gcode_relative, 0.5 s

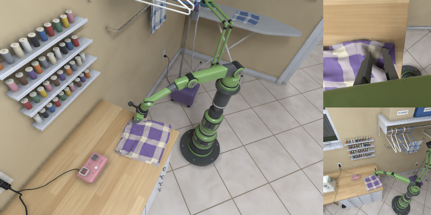R 670 -13 786, 36 -20 -91, -48 -87 0, 26. Camera 816 718 1866, -26 -56 -78, -94 35 6

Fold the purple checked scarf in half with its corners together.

G91 G1 X-0.3 Y0.2 Z-17.8
